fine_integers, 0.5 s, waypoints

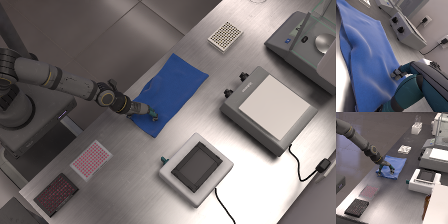R 417 294 914, 4 3 -100, 79 61 5, 76, tips 12 -6 104, 18 81 106, 3 83 105. Camera 862 -77 2295, -26 30 -92, 74 67 1
41670,29385,91436,13698,28016,633,7564,1169,-612,10416,1759,8107,10560,333,8317,10496

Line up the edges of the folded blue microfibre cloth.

41373,28802,90634,13733,28080,460,8060,1157,-2200,9650,1757,10072,9635,325,10169,9794
